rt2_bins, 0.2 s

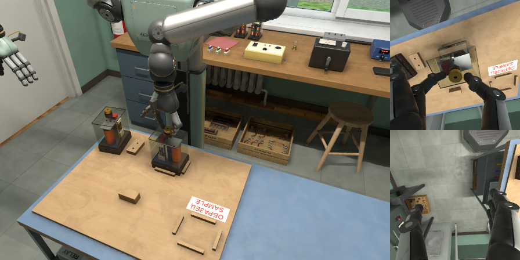R 495 -404 269, 0 0 -100, 0 100 0, 126, tips 0 -75 145, 23 74 147, 0 74 147, -23 74 147. L 462 206 184, 0 0 -100, 36 93 0, 33, tips 0 27 144, 23 -101 131, 0 -25 146, -23 -103 129. Base. Camera 1070 558 755, -71 -30 -64, -38 92 0

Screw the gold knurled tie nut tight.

0 128 128 128 128 128 128 0 128 128 128 128 128 128 128 128 128 128 128 128 128 127 128 127 128 213 187 128 128 128 128 128 128 128 128 128 128 128 128 128 128 128
